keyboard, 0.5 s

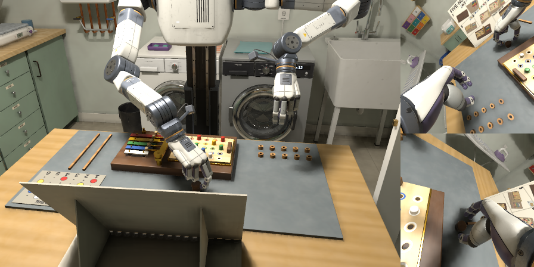R -24 591 802, 0 100 0, 78 0 -63, 46, tips 15 17 124, 23 78 126, 6 78 125, -10 40 66, -21 39 59. L 232 467 945, 0 100 0, 14 0 99, 24, tips 15 -28 124, 24 -67 126, 6 -66 126, -10 -40 66, -21 -39 60. Base. Camera 1490, -1 48 88, 100 2 0

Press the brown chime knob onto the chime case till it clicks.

R> d1 f10 w1 L> f1
